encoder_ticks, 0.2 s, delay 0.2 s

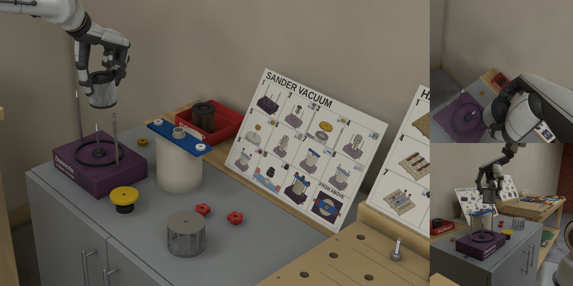R joints 38 -12 110 9 64 -65, 487 -218 300, -1 -1 -100, 100 -1 -1, 63, tips 22 23 177, 34 108 178, 9 108 178, -14 61 79, -31 60 72. Torso joints 435. Base. Camera -686 -1413 1114, 70 50 -51, 59 -81 1
2485,1913,3296,2147,2774,1306,63,22,23,177,34,108,178,9,108,178,-14,61,79,-31,60,72,435,0,0,2048

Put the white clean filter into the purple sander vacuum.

2433,1930,3420,2266,2639,1237,48,23,40,175,33,99,177,9,99,176,-14,61,80,-31,60,72,435,0,0,2048
